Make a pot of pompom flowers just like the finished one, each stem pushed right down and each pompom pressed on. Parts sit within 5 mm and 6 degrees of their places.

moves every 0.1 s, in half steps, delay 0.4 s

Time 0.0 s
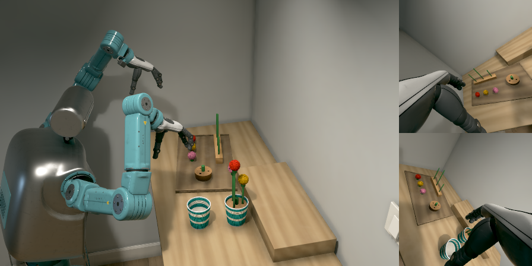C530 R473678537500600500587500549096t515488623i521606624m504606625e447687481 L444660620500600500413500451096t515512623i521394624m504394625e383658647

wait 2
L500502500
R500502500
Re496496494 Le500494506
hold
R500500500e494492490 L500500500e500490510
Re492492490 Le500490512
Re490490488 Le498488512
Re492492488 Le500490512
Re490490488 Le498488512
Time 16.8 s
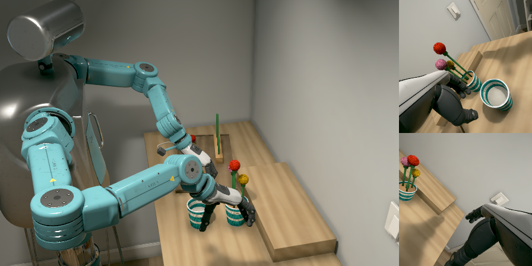C530 R511678449500600500598500522096t515488623i521606624m504606625e432625396 L495713546500600501406500535044t515483624i524425626m506423625e443645619

L506510579500536500500
L504512578500534500500
L504512569500534500500
L504514561500534500500
L503520553500528500500e481530513
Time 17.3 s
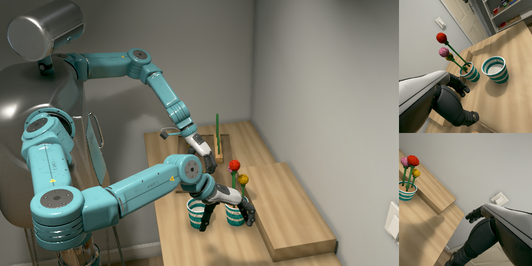C530 R511678449500600500598500522096t515488623i521606624m504606625e432625396 L496716566500600500423500564047t515484625i524422626m507422625e436637632

L500526546500520500500e482534509
L500530533500510500500e488530503
L501530518
L500520506
hold
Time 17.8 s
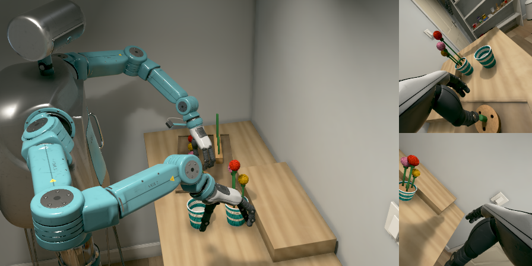C530 R511678449500600500598500522096t515488623i521606624m504606625e432624396 L497721582500600500442500581047t515484625i524422626m507422625e431639636

L500500500
hold
hold
L496514501t500495500i500504500m500502501
L495530503t500494500i500506500m500504501
L495538503m500505500
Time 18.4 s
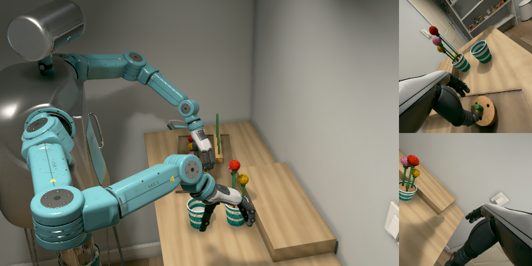C530 R511678449500600500598500522096t515488623i521606624m504606625e432624396 L497725585500600500443500582047t515484625i524422626m507422625e430643636

L496536501t500499500i500502500m500501500
L498530501t500493499i499504499m500504499
L500524500t500499500i500501500m500502500
L500514500t500496499i500503499m500503499
Lt500502500i500499500m500501500
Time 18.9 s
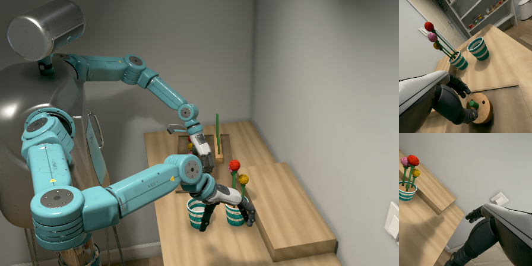C530 R511678449500600500598500522096t515488623i521606624m504606625e432624396 L496732585500600500443500582037t515479625i524428626m506426625e430648635

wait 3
Lt500496500i500504500m500505500
hold
Li500504500m500505500
Lt500497500i500504500m500505500
Lt500497500i500504500m500505500
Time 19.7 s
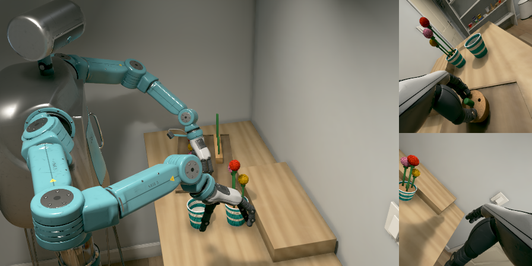C530 R511678449500600500598500522096t515488623i521606624m504606625e432624396 L496735585500600500443500582034t515477624i524429625m506429625e430650634

Lt500497500i500504500m500505500
Lt500497500i500504500m500505500
Lt500497500i500504500m500505500
Lt500497500i500505500m500505500
Lt500496500i500505500m500505500
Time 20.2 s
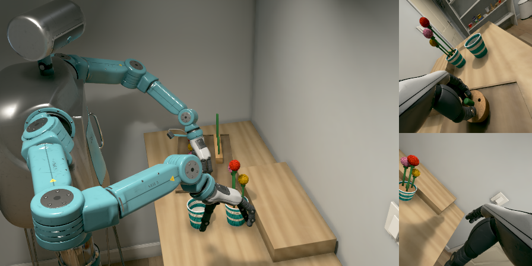C530 R511678449500600500598500522096t515488623i521606624m504606625e432624396 L496735585500600500443500582021t515472624i524435625m506437625e430650634

Lt500496500i500505500m500505500
Lt500496500i500505500m500505500
L500496500t500501500i500505500m500500499
L500488500t500498500i500501500m500502499
L500482500t500494498i499501499m500503498
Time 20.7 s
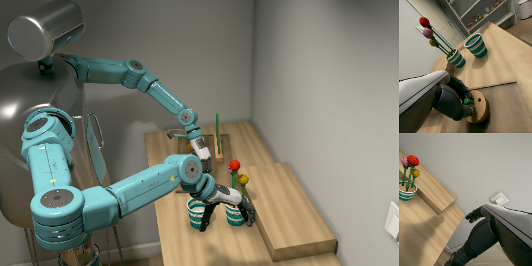C530 R511678449500600500598500522096t515488623i521606624m504606625e432624396 L496735585500600500443500582010t516468624i524442625m506444626e430650634

L500480500t501489497i499502498m499505498
L501484502t500491497
Lt500492498i499504499
Lm500504499
hold
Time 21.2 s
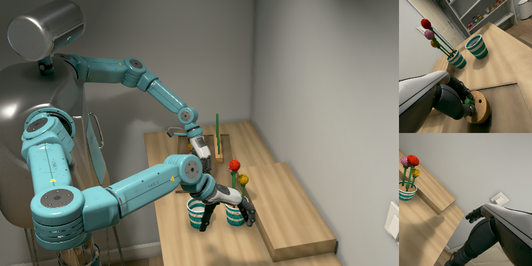C530 R511678449500600500598500522096t515488623i521606624m504606625e432624396 L496732585500600500443500582007t516467624i524444626m507446625e430648635

hold
L499478498e503480505
L500452494e505462511
L501432481e505448511
L498428468500494500500
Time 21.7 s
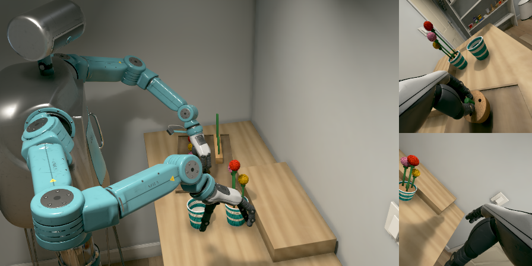C530 R511678449500600500598500522096t515488623i521606624m504606625e432624396 L496731585500600500443500582006t516466624i524444626m506447626e429647635

L499438457500482500500
L497458449501472502500t500491497i499505498m500504498e523442486
L496472439501468502500t500490497i499506498e525464479
L496478431499466502500e523492476
L497484424498464501500m500505498
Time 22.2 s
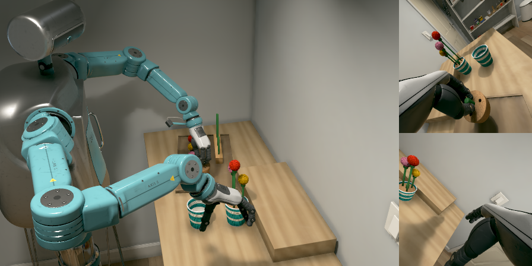C530 R511678449500600500598500522096t515488623i521606624m504606625e432624396 L496717581501600500440500580006t516466624i524444626m506447626e432634637

L497484418499462498500
L499488416499462498500
L501486417499462498500e535528445
L501486417500462500500e539520434
L502486419500462500500e537518426
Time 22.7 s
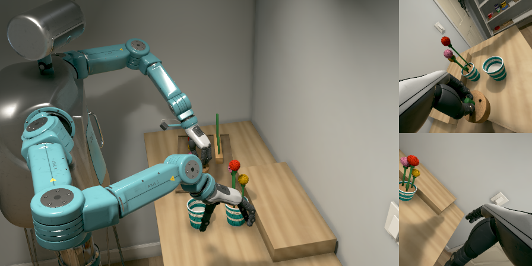C530 R511678449500600500598500522096t515488623i521606624m504606625e433624396 L495710563499600500419500559005t515466624i524445626m507447626e438633630

L499490426500464500500e532518425
L497496435500464500500e528518426
L497502443500470500500e522518432
L499506449499478498500e515516438
L499516463499486498500
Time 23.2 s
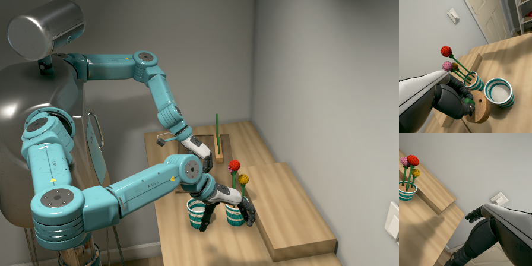C530 R511678449500600500598500522096t515488623i521606624m504606625e433624396 L495707541500600500404500528005t515466624i524445626m507447626e447639613

L498524476
L499520488
hold
hold
hold
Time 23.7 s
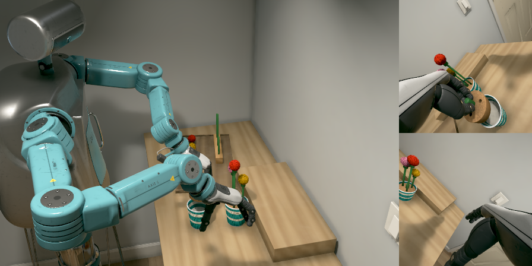C530 R511678449500600500598500522096t515488623i521606624m504606625e432624396 L494709528500600500400500507005t515466624i524445626m507447626e450643599

hold
L497518503
L495534505
L497542503
L500540500
L499536498
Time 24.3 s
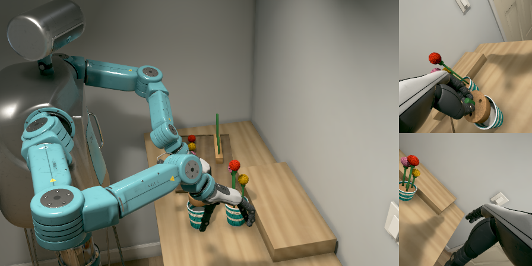C530 R511678449500600500598500522096t515488623i521606624m504606625e432624396 L494711527500600500400500507005t515466624i524445626m507447626e450645598

L500532500
L498526501e498508494
L499522502
L500512500t501490497
hold
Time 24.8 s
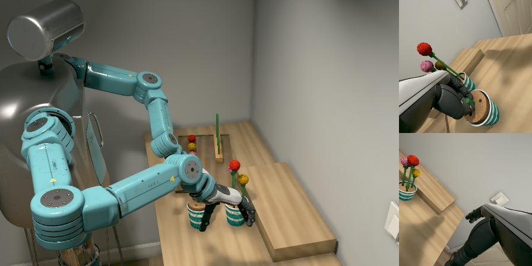C530 R511678449500600500598500522096t515488623i521606624m504606625e432624396 L493721528500600500400500507005t515466624i524445626m507447626e448651597

hold
Lt501492498i499504498m499503498
Lt500497499i500501499m500501499
Lt500501500i500499500m500499500
Lt500501500i500499500m500498500
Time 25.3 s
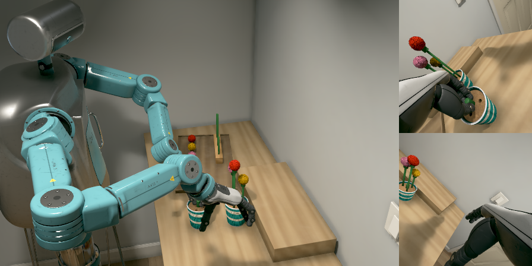C530 R511678449500600500598500522096t515488623i521606624m504606625e432624396 L493725528500600500400500507006t516467624i524444625m506447625e448652596

Lt500502500i500498500m500498500
Lt500502500i500497500m500497500
Lt500506500i500493500m500492500
Lt500510500i500488500m500485500
Lt500507500i500490500m500488500
Lt500503500i500494500
hold
Lt500499500
hold
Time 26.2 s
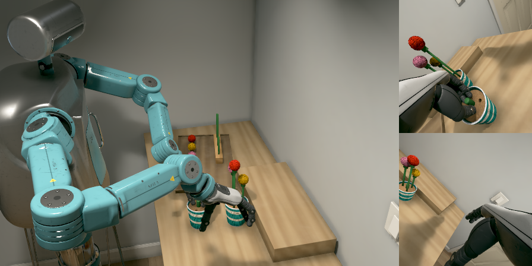C530 R511678449500600500598500522096t515488623i521606624m504606625e432624396 L493725528500600500400500507025t515475624i524434625m507435625e448652596

hold
L500478500t500502500i500497500m500497500
L499456504t500508500i500492500m500492500
L496450526m500492500
L495456553t500507500
L495474582501498502500e486472574
L495492600e475476585
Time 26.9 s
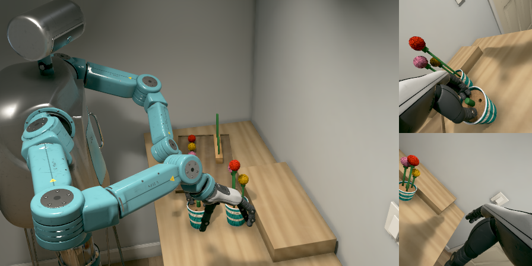C530 R511678449500600500598500522096t515488623i521606624m504606625e432624396 L493722528501600500400501507032t515476624i524429625m507429625e449650598

L493506609500496500500e466484590
L492512612e457488588
L492512612e451490583
L492512612501498502500e448488578
L492512614e444488570
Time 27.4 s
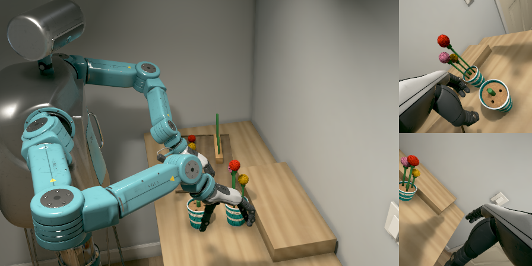C530 R511678449500600500598500522096t515488623i521606624m504606625e432624396 L492715547500600500400500506047t515484624i524423625m507422625e444643617

L494512613500496500500e442486565
L494514613e441486559
L495514615e441486553
L495512617501498502500e442484546
L495510615500496500500e446484539
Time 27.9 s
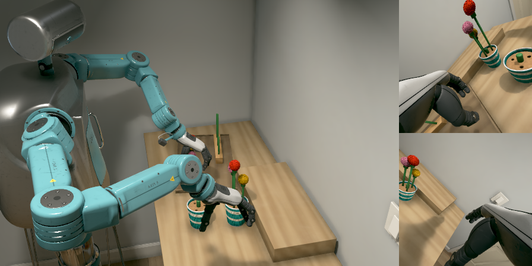C530 R511678449500600500598500522096t515488623i521606624m504606625e432624396 L490718577500600500400500504047t515484624i524423625m507422625e430640638

L494510611500496500500
L491512610
L491514610502498499500
L493514609502496499500
L493520599e484488508
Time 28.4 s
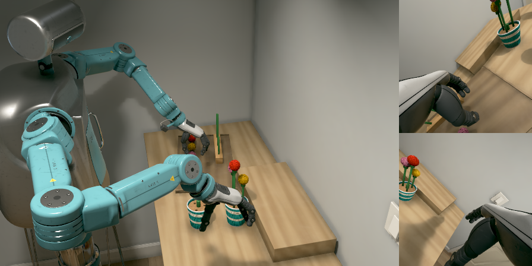C530 R511678449500600500598500522096t515488623i521606624m504606625e432624396 L489721607500600500400500501047t515484624i524423625m507422625e415636649

L495528584500498500500
L498532554
L497532530
L499520511
hold
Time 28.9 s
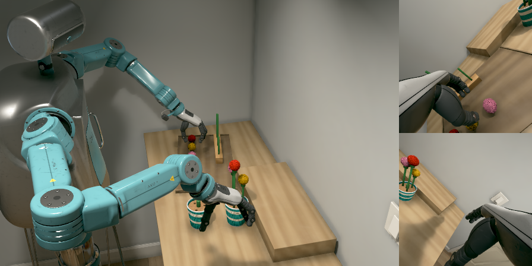C530 R511678449500600500598500522096t515488623i521606624m504606625e432624396 L487725635500600500400500499047t515484624i524423625m507422625e408634653

hold
hold
hold
L497518505
L494534508
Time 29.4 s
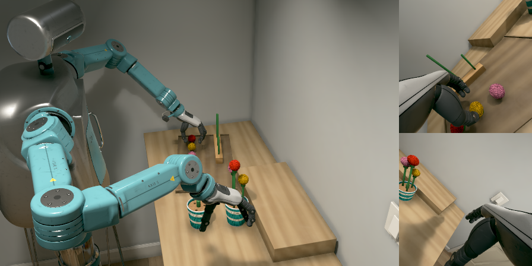C530 R511678449500600500598500522096t515488623i521606624m504606625e432624396 L487731640500600500400500499047t515484624i524423625m507422625e409636652

L493540504
L496534501
L498522499
hold
hold
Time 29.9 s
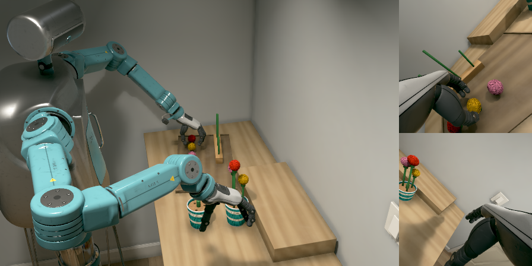C530 R511678449500600500598500522096t515488623i521606624m504606625e432624396 L486736641500600500400500499047t515484624i524423625m507422625e409639652

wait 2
Lt500494500i499505500m500505500
hold
Li500505500m500505500
Lt500495500i500505500m500505500
Lt500496500i500505500m500505500
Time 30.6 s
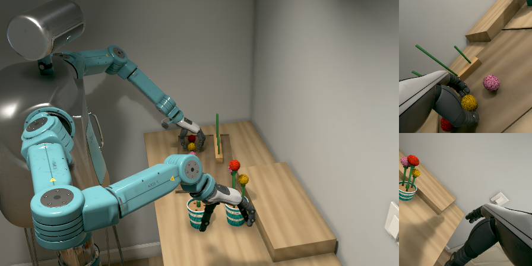C530 R511678449500600500598500522096t515488623i521606624m504606625e432624396 L485739641500600500400500499045t515484624i524424625m507423625e409642651

Lt500496500i500505500m500505500
Lt500496500i500505500m500505500
Lt499500500i500505500m500501500
L500490500t500496499i500502499m500502499
L502472499t501489498i499503499m500504498
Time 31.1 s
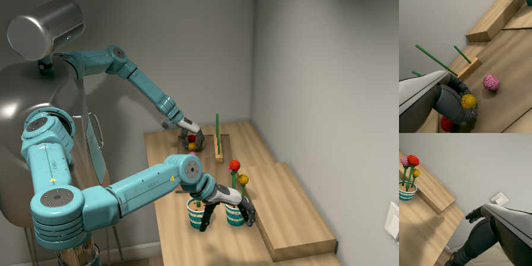C530 R511678449500600500598500522096t515488623i521606624m504606625e432624396 L485739641500600500400500499030t516476625i524432626m507431626e409642651

L505452495t502484496i499504498m499506497
L509440485500498500500t501488497i499504499m500505498
L517432469500494500500t501489497i499506498m500506498
L526428450498488501500i499506499e510470499
L538428440501484502500e525472493
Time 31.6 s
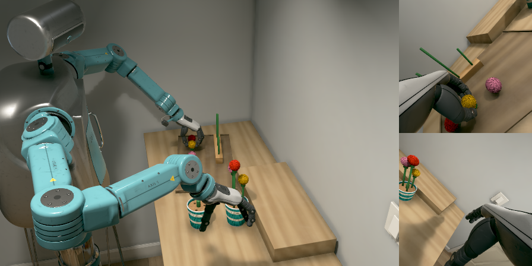C530 R511678449500600500598500522096t515488623i521606624m504606625e432624396 L486733641500600500400500499027t515475624i524434625m507433625e408638652

L549430442500482500500t501487497i499506499m499507498e540476486
L560432451500482500500t501486497i499507498
L570428469500484500500t501484496i499508498m499508498
L574438483500484500500t501489498i500505499m500506499
L575452493500484500500
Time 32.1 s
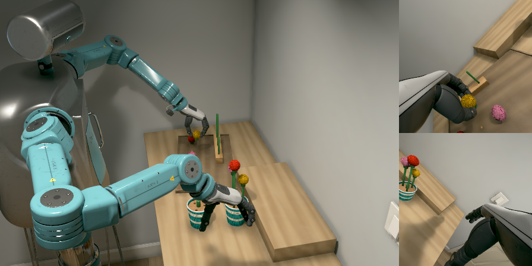C530 R511679449500600500598500522096t515488623i521606624m504606625e432625396 L494715629500600500401500488026t515475624i523434625m507433625e412631652

L562478498500488500500
L539504500500494500500m500506498
L517514502t501488497i499506498
L504510501i499505499
hold
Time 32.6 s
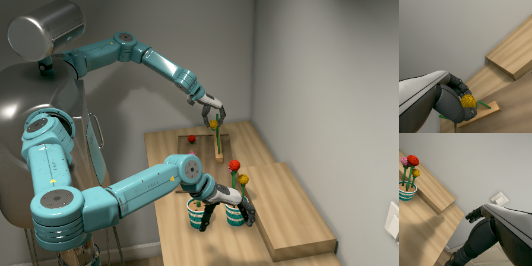C530 R511678449500600500598500522096t515488623i521606624m504606625e432625396 L512701624500600500403500474026t515475624i524434625m506433626e425626643

Li499505499
hold
hold
L497512495503500497500
L496526491505500495500
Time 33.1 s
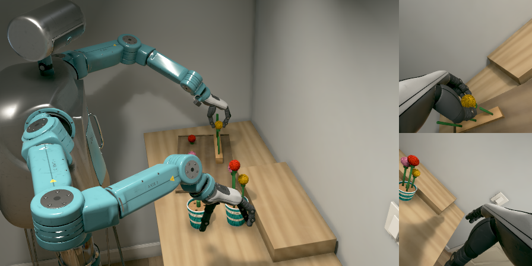C530 R511678449500600500598500522096t515488623i521606624m504606625e432625396 L514703624500600500404500473026t515474624i524434626m506433626e427628642

L496528491505500495500e503510495
L497522495
L498512499
L498508501
hold
hold
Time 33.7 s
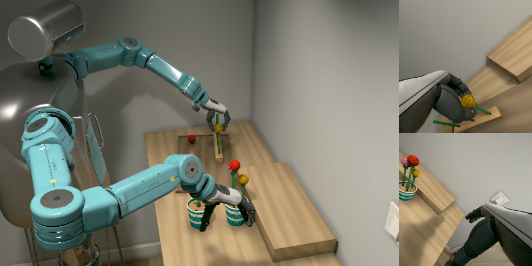C530 R511678449500600500598500522096t515488623i521606624m504606625e432624396 L514708623503600503404504473026t515474624i524434626m506433626e428630641

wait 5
L501502504
L502506508
L504510509
L504510507
L501512502
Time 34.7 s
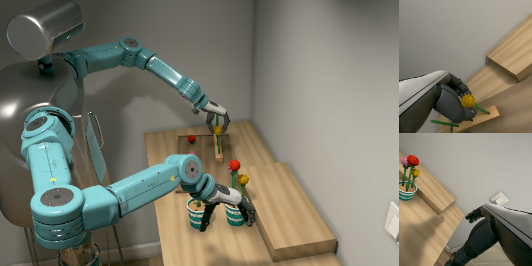C530 R511678449500600500598500522096t515488623i521606624m504606625e432624396 L513709623503600503404504473026t515474624i524434626m506433626e428630641

L498514499
L499516498
L499514498
L499508498t502489498
Li499506498
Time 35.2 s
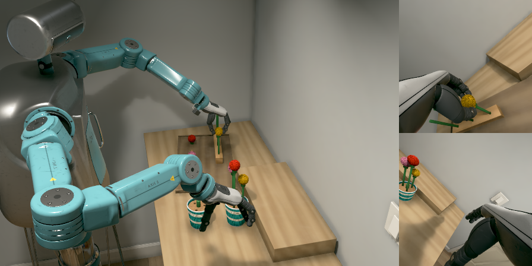C530 R511678449500600500598500522096t515488623i521606624m504606625e432624396 L514712624503600503404504473026t515474624i524434626m506433626e428632641

Lt502487497i499507498m500507497
Lt501485496m500508497
L498496501t501484496i499507498
L498486501
L501476502
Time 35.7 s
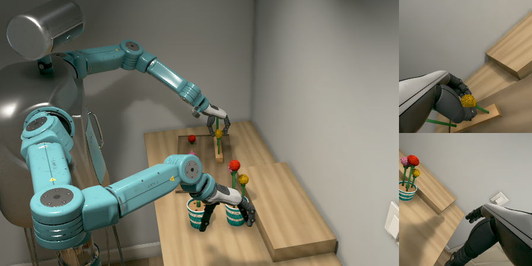C530 R511678449500600500598500522096t515488623i521606624m504606625e432624396 L514713624503600503404504473026t516475624i524435625m506433625e428633640

L501468502
L500460500
L499454498t501489497i499505499m500505498
L499460498e497472505
L500470500
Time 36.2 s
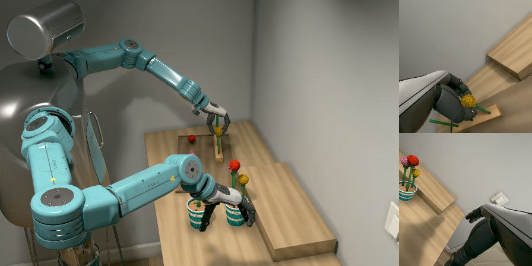C530 R511678449500600500598500522096t515488623i521606624m504606625e433624396 L514709624503600503404504473026t516475624i524435625m507434625e427631641

L500484500
hold
L500498500
hold
L499496498
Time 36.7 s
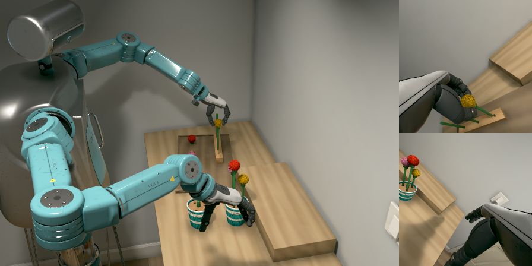C530 R511678449500600500598500522096t515488623i521606624m504606625e432624396 L514700624503600503404504473026t516475624i524435625m507433625e426626643

L499480488
L497460474500502500500
L492458454500514500500
L490468437500526500500
L485480419498534501500
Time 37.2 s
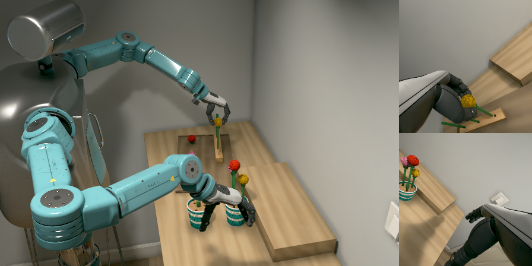C530 R511678449500600500598500522096t515488623i521606624m504606625e432624396 L514698623503600503404504473026t516475624i524435625m507433625e426625643

L483484405498538501500e510484491
L483486395498540501500e517484485
L480488392500538500500e522488480
L482486391500538500500e523490477
L480488393498540501500e528490472
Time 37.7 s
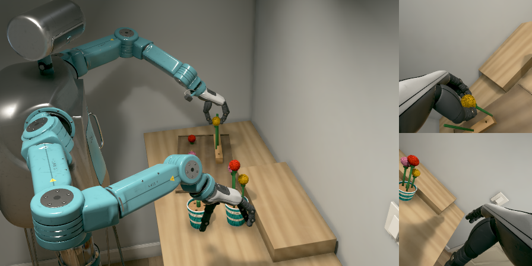C530 R511678449500600500598500522096t515488623i521606624m504606625e432625396 L510691605504600502400504496026t516475624i524435625m507433625e426620642

L480490393498540501500
L482488391498540501500
L482486393498540501500
L483488395498538501500e534488456
L481490395498538501500e536488449
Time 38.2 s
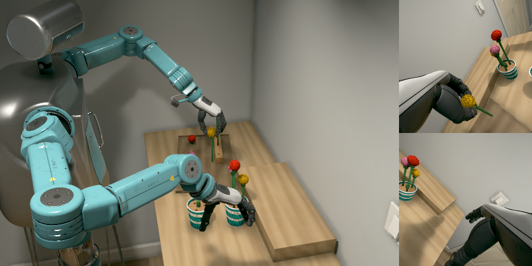C530 R511679449500600500598500522096t515488623i521606624m504606625e433624396 L505687576504600500405504532026t516475624i524435625m507433625e433618636

L480490393498540501500
L481490397498540499500
L484492407498538499500
L486502421500532500500
L489512435500524500500
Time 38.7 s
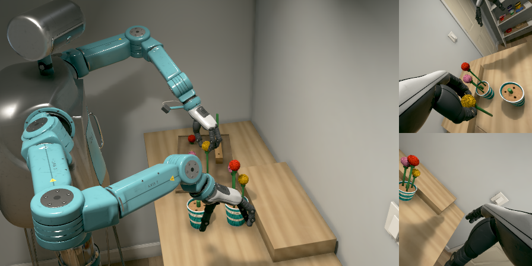C530 R511679449500600500598500522096t515488623i521606624m504606625e432625396 L500684548503600498423504563026t516475624i524435625m507433625e442616623

L492522454498514501500e516516467
L497526472e509510479
L497518488
L499506496
hold
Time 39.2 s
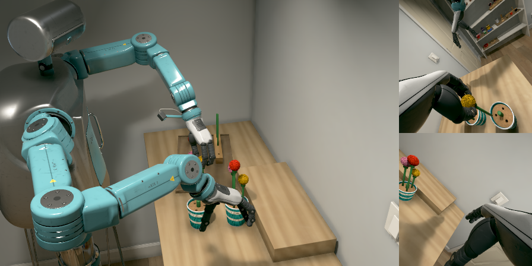C530 R511678449500600500598500522096t515488623i521606624m504606625e432625396 L497686528503600496441505581026t516475624i524435625m507433625e449619611

hold
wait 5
L503514505
L506528509
L504532509
L503526505
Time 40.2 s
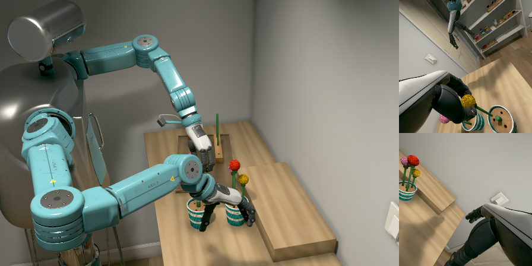C530 R511678449500600500598500522096t515488623i521606624m504606625e432625396 L496688526503600496442505581026t516475624i524435625m507433625e449619610

L501516504
hold
L500500500
hold
hold
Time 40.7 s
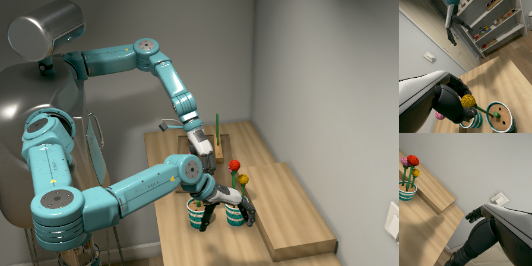C530 R511678449500600500598500522096t515488623i521606624m504606625e432625396 L497694528503600496441505581026t516475624i524435625m507433625e449624610

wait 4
L501502498
L501504498
L502506499
L502506499
L502506499
L501508498
L502508499
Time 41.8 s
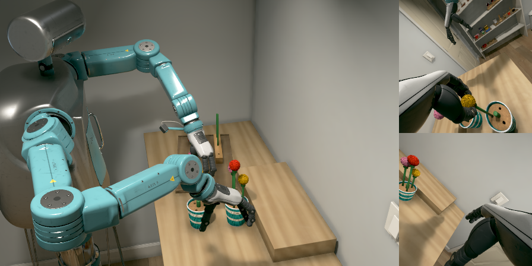C530 R511678449500600500598500522096t515488623i521606624m504606625e432625396 L498695528503600496441505581026t516475624i524435625m507433625e450624609

L500506500
hold
hold
hold
hold
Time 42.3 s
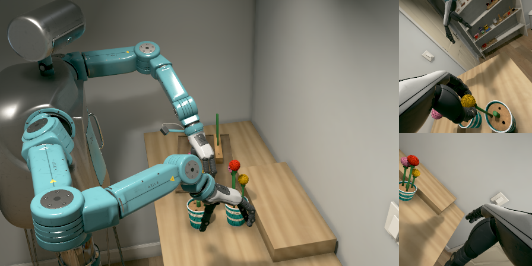C530 R511678449500600500598500522096t515488623i521606624m504606625e432625396 L498697528503600496442505581026t516475624i524435625m507433625e450626609

hold
L500512500
L500526500499500498500
L498534501
L497530503
L498518501
hold
Lt500488498i499506498
